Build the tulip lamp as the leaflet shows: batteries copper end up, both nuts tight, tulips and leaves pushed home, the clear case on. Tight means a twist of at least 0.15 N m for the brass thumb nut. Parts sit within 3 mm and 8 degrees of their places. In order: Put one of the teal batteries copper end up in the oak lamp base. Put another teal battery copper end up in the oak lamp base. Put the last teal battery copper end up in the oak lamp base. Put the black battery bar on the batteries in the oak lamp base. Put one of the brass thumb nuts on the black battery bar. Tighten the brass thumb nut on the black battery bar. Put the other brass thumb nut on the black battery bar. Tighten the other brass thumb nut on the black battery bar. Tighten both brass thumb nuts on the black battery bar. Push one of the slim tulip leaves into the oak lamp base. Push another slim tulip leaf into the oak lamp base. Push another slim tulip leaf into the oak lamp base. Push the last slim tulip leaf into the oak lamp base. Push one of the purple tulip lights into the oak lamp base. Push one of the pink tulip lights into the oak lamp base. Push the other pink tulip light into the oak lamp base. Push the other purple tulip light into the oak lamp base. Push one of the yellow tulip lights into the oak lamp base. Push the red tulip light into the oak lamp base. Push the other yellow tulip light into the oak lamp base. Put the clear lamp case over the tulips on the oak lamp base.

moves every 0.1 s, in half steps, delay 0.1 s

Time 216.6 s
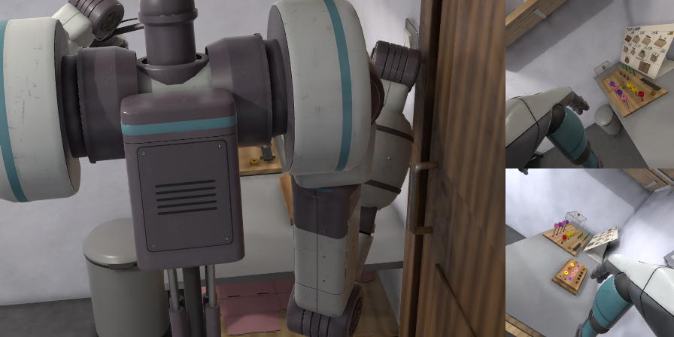C530 R546705627500600500486499599119t521487652i530630654m506630655e521734536 L419687667500600499514499401119t521513652i530370654m506370654e344678570

hold
B500501499
B500502497
B500505494
B500507491
B500510488
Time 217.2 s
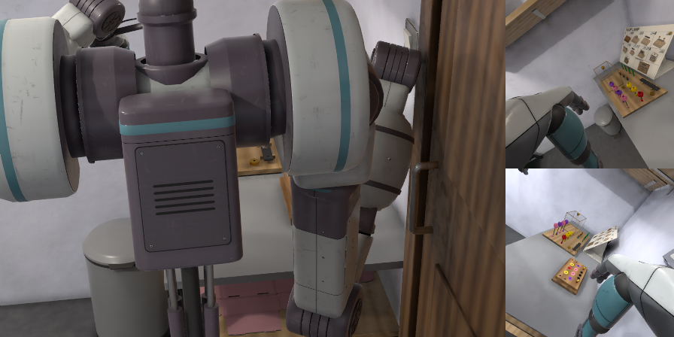C530 R546705626500600501488499599119t521487652i530630654m506630655e520734535 L420687667500600499512499401119t521513652i530370654m506370654e343678572

B500512485
B500515482
B500517479
B500520476
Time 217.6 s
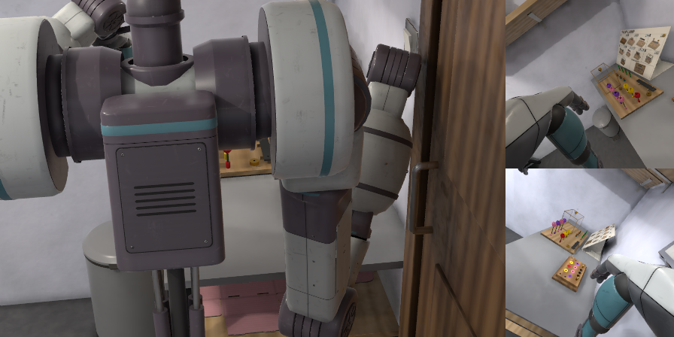C530 R547705621500600501492499600119t521487652i530630654m506630655e515734531 L422687669500600499508499400119t521513652i530370654m506370654e341678577

B501522473
B501523471
B501525469
B500527466
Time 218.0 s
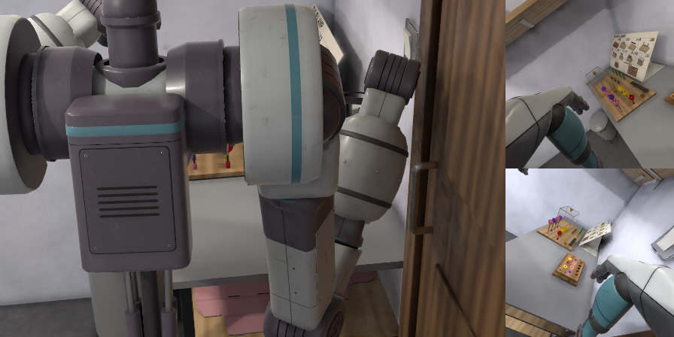C530 R547705614500600501500499600119t521487652i530630654m506630655e508734527 L427687671500600499500499400119t521513652i530370654m506370654e339678587

B501530464
B501531462
B501533460
B501534457
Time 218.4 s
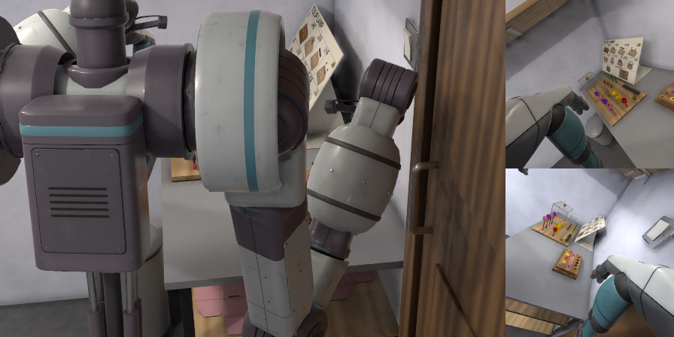C530 R546705603500600501511499599119t521487652i530630654m506630655e498734521 L433686673500600499489499401119t521513652i530370654m506370654e336678600

B501536456
B501537454
B501538453
B502539452
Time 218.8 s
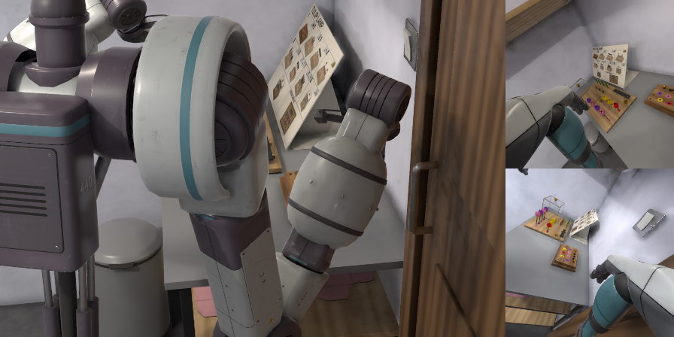C530 R544705591500600501524499597119t521487652i530630654m506630655e486734515 L441687675499600499476499403119t521513652i530370654m506370654e336678615

B502540451
B502540450
B501541449
B501542449
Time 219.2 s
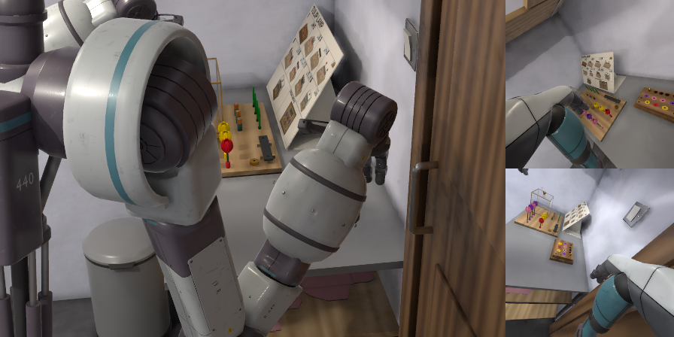C530 R540705578500600501538499593119t521487652i530630654m506630655e471734512 L450687676499600499462499407119t521513652i530370654m506370654e337678632

B502542448
B502542448
B502542448
B502541449
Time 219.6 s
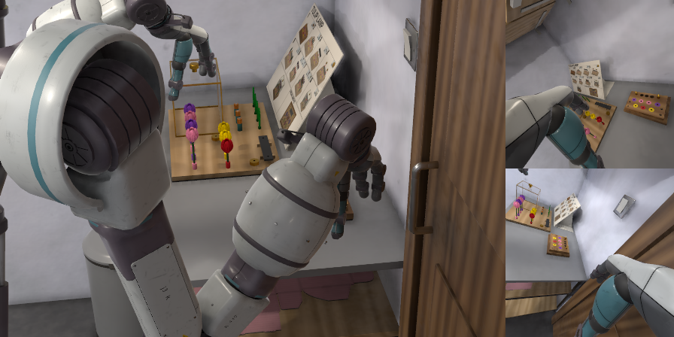C530 R534705565500600501551499586119t521487652i530630654m506630655e456734510 L460687676499600500449499414119t521513652i530370654m506370654e341678649

B502541449
B501541450
B501540450
B502539451
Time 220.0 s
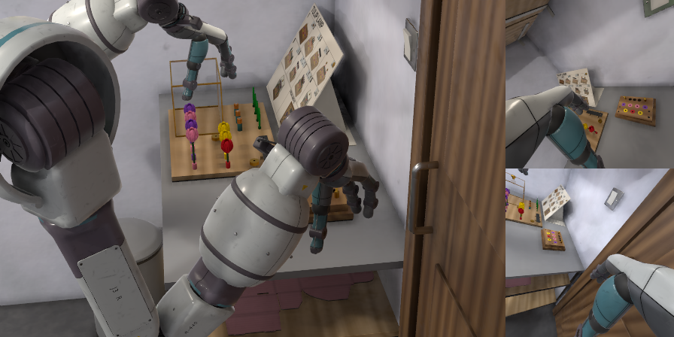C530 R526705554500600501563499577119t521487652i530630654m506630655e441734510 L469687674499600500437499423119t521513652i530370654m506370654e348678665

B502539452
B501538454
B501536455
B501535457
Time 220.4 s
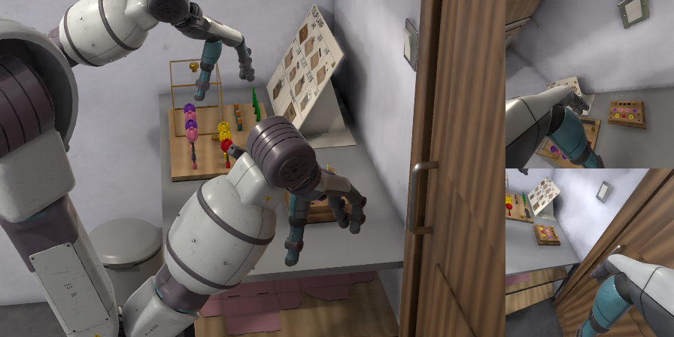C530 R517705544500600501573499568119t521487652i530630654m506630655e427734513 L478687671499600500427499432119t521513652i530370654m506370654e356678679

B501533459
B501532461
B501530463
B501529465
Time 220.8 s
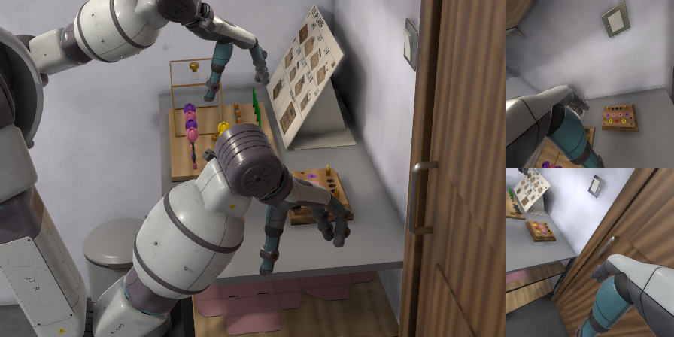C530 R509705537500600501581499559119t521487652i530630654m506630655e415734517 L484687668499600500419499441119t521513652i530370654m506370654e365678690

B501527467
B500524469
B500522472
B500520475
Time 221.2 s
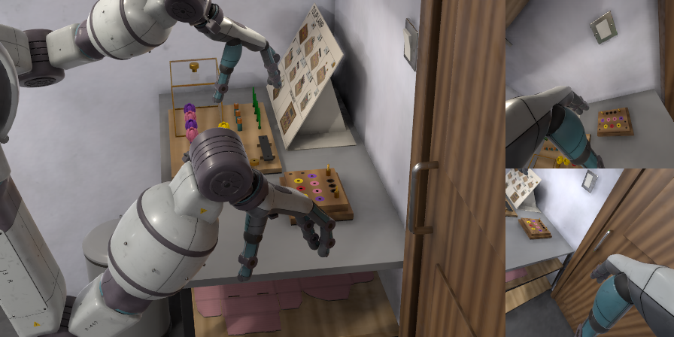C530 R501705532500600501586499551119t521487652i530630654m506630655e407734520 L489687665499600500414499449119t521513652i530370654m506370654e372678697

B501518478
B500516480
B500514483
B500511486
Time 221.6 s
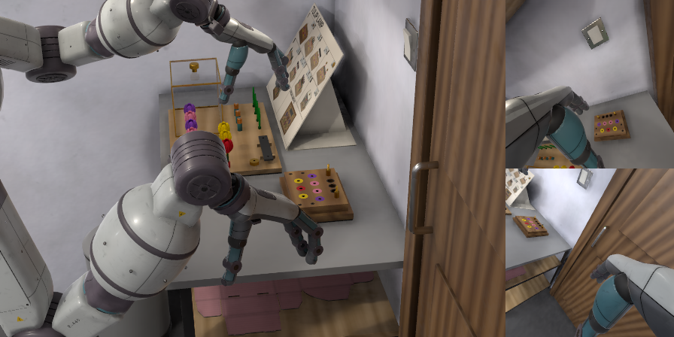C530 R496705529500600501589499545119t521487652i530630654m506630655e401734523 L493687662499600500411499455119t521513652i530370654m506370654e377678702

B500508490
B500506493
B500504496
hold
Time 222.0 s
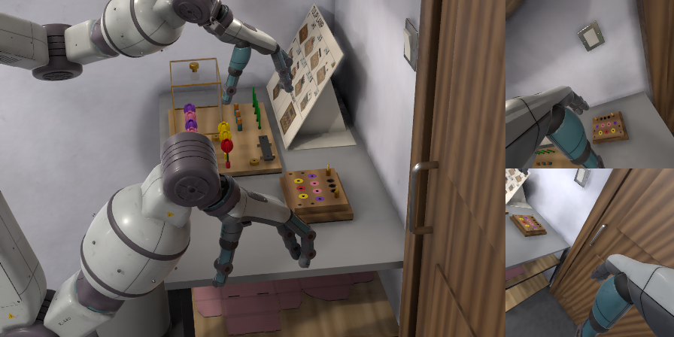C530 R494705528500600501590499543119t521487652i530630654m506630655e399734524 L494687661499600500410499457119t521513652i530370654m506370654e379678704

hold
hold
hold
hold
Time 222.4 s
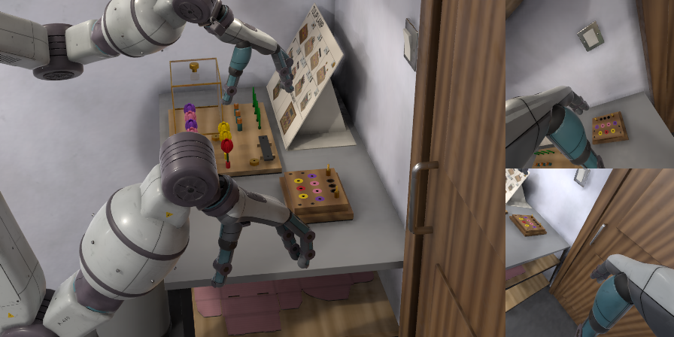C530 R494705528500600501590499543119t521487652i530630654m506630655e399734524 L494687661499600500410499457119t521513652i530370654m506370654e379678704

Li501500500m501500500
Li503500500m502500500
Lm503500500
Li503499500
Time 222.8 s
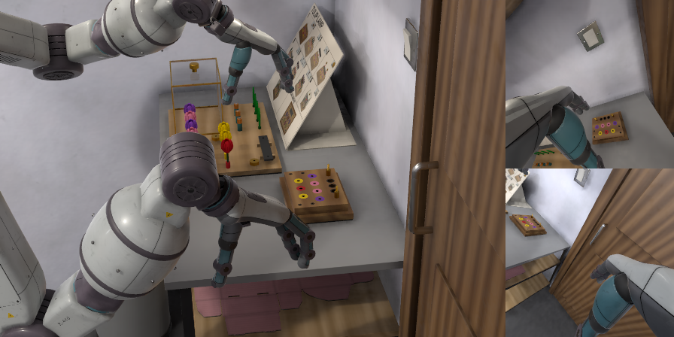C530 R494705528500600500590499543119t521487652i530630654m506630655e399734524 L494687661499600500410499457119t521514652i532371654m507370654e379678704

hold
hold
hold
L499496508i500503501m500501500
L498494518500498500500t500496501i500507501m500504500
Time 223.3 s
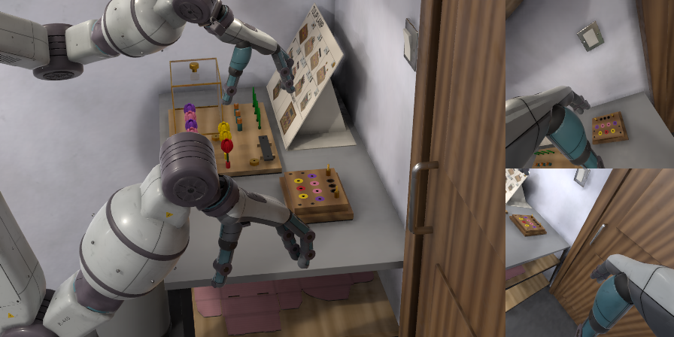C530 R494705528500600501590499543119t521487652i530630654m506630655e399734524 L494686661499600500409499458119t521514652i534370654m509370654e379677704

L495494530t500493501i500510501m500508500
L494498540500498502500t500490501i500510500m500510500
L493502554500496502500t500490501i500510500m500511500
L492508566500494502500t500489500i500510500m500511500
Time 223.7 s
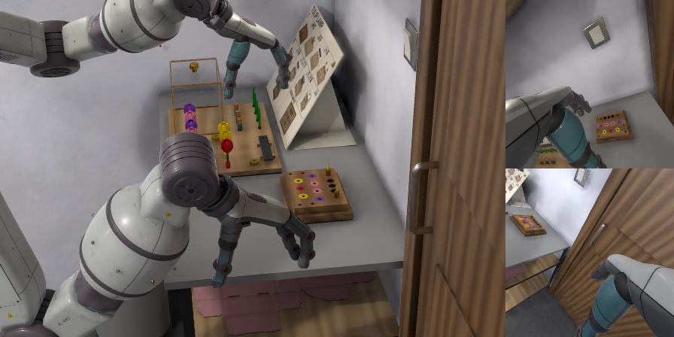C530 R494705528500600501590499543119t521487652i530630654m506630655e399734524 L493686669499600500410499456101t522504653i534383655m509381654e376676707

L491518576500492502500t500489500i500511500m500511500
L490524583500492500500t500489500i500511500m500511500
L488532589502492502500t500490500i500511500m500511500e456492524
L488538591502490502500t500490500i500511500m500511500
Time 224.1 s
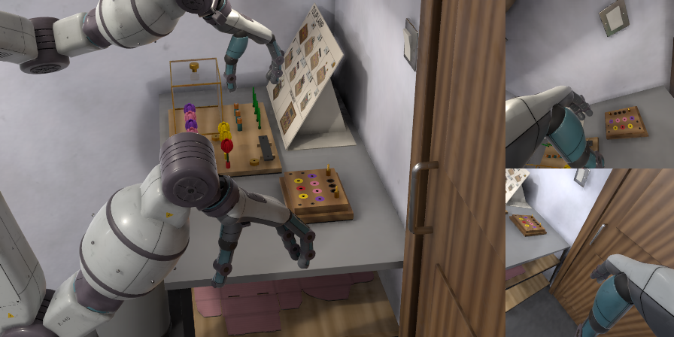C530 R494705528500600501590499543119t521487652i530630654m506630655e399734524 L491691686497600500413497451075t522491653i534397655m509394654e367675711

L490538591500488502500t500490500i500511500m500511500
L490542591500488502500t500490500i500511500m500511500
L490542589502488502500t500491500i500511500m500512500
L488544589502488502500t500491500i500506500m500512500
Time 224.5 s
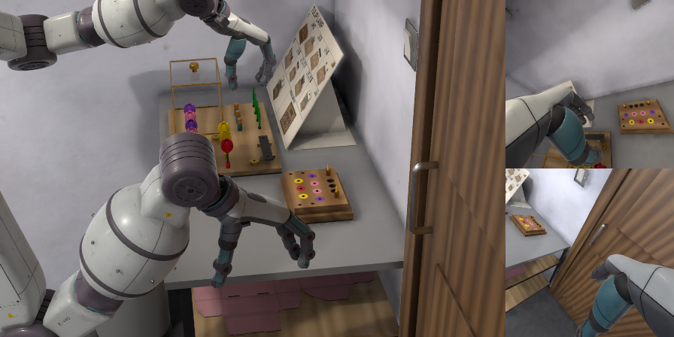C530 R494705528500600501590499543119t521487652i530630654m506630655e399734525 L488699705495600499418495444049t522479653i534411655m509408655e360675714

L490546587502490502500t500490500i500506500m500505500
L490548589500488502500t500491500m500504500e477496508
L490548587500488502500t500494499i500506499m500504499e481494508
L490548587502488502500t500500499i500501500m500501500
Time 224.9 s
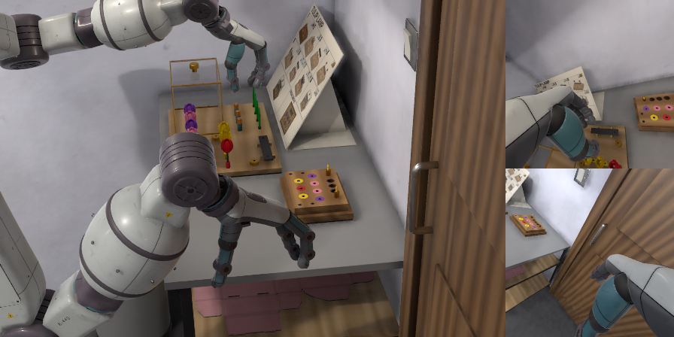C530 R494705528500600501590499543119t521487652i530630654m506630655e399734525 L486709724493600499423493437032t522469653i534417655m509416654e356674715

L488552583502488502500t500499500m500501500
L490552585502488502500t500493499i499503499m500503499
L490552585502488502500t500500501i500499500m501500500
L490556583500490502500t500499500i500501500m500501500
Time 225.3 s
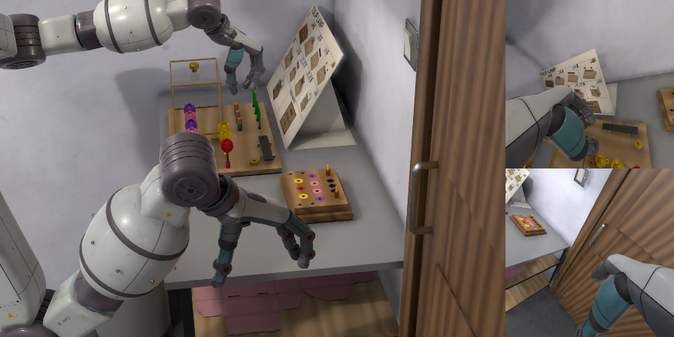C530 R494705528500600501590499543119t521487652i530630654m506630655e399734524 L483720742490600498429492431026t522465653i533419654m509418654e355675715

L491558579500490502500t500502501i500498501m500498501
L491560578502490502500i500499500
L491562574502490502500
L492562568502492500500e515502493
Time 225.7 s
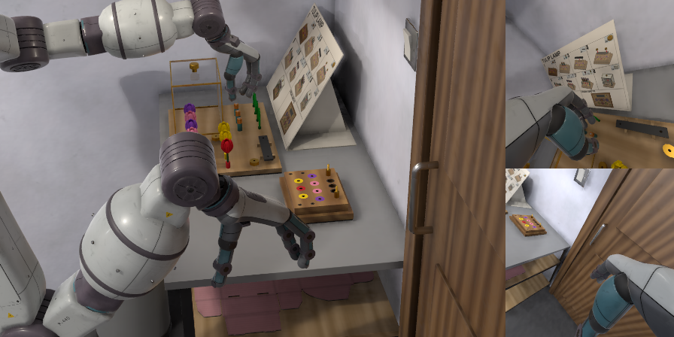C530 R494705528500600500590499543119t521487652i530630654m506630655e399734524 L481732759488599497434490426030t522467654i533417654m509417655e358676713

L493558558502494500500e515502493
L496552544502494500500e517506491
L497550528
L500542518502496500500
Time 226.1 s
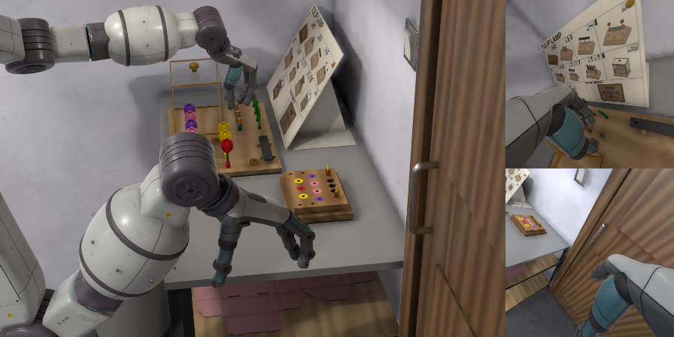C530 R493705528500600500590500543119t521487652i530630654m506630655e399734524 L479744768488599496437489423030t522467654i533417654m509416655e361677712

L501532510
L502526502
L500516500
L500506500
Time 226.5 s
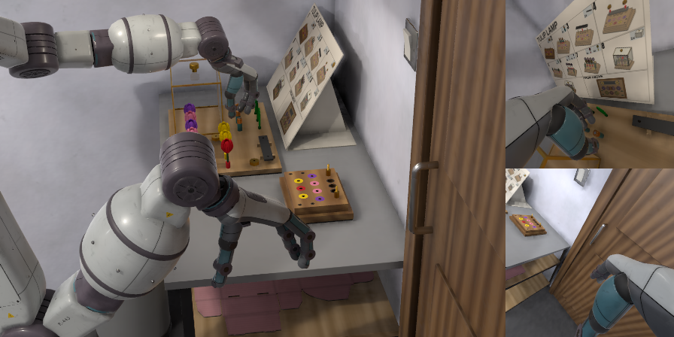C530 R494705528500600500590499543119t521487652i530630654m506630655e399734524 L480750770487599496438489422030t522467654i533417654m509416655e363679710

hold
hold
hold
L500508498t500497500i500501500m500502500
L500516496498500500500t500494500i500504500m500505500
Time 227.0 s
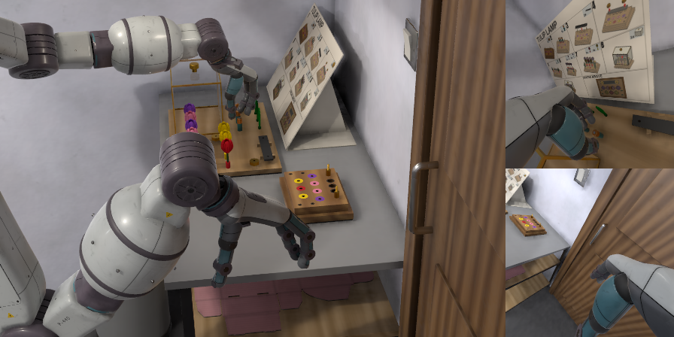C530 R494705528500600501590499543119t521487652i530630654m506630655e399734524 L480750770488599497438490422029t522466654i533417654m509417655e363679710

L500524496t500494500m500505500
L502522498t500494500i500504500m500505500
L500518498500500498500t500495500i500504500m500505500
L500512498t500495500i500504500m500505500
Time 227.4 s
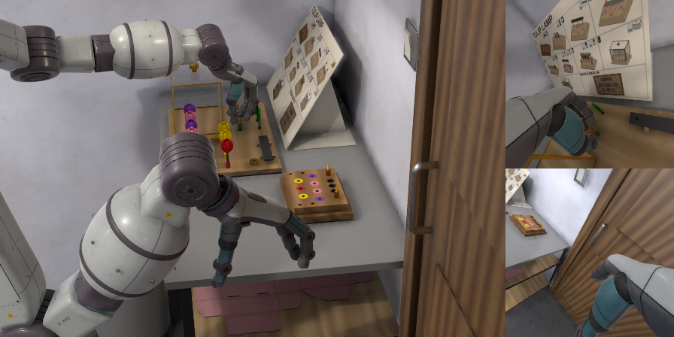C530 R494705528500600500590499543119t521487652i530630654m506630655e399734524 L480755769488599496438489422017t522459654i533422654m509423655e364681709

L500506500t500495500i500504500m500505500
Lt499495500i500505500m500505500
Lt499495500i500505500m500505500
Lt500494500i500505500m500506500
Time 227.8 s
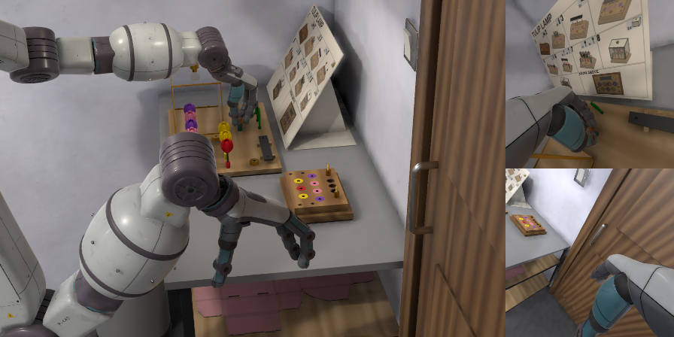C530 R494705528500600501590499543119t521487652i530630654m506630655e399734524 L480755769489599496438490422006t521454654i534427655m509429655e364681709

Lt500499499i500505500m500500499
L498500500t500496499i500501500m500502499
L500490500t501490497i499502499m500504498
L500476500t501486495i499504498m500507497
